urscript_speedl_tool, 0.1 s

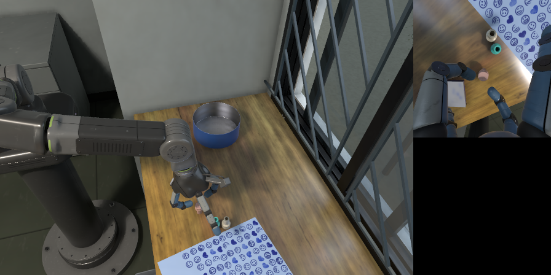R -19 727 449, 19 98 0, -88 17 -44, 36, tips 0 -26 132, 115 0 129, 0 26 132, -112 0 131. Camera 1540, 0 73 69, 100 0 0

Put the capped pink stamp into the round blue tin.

speedl(in_tool([0.020, -0.013, -0.037, 0.46, 0.47, -0.11]), a=5)
rq_move(194)
set_thumb([0.000, 0.000, 0.000])
set_index([0.000, 0.000, 0.000])
set_middle([0.000, 0.000, 0.000])
set_ring([0.000, 0.000, 0.000])
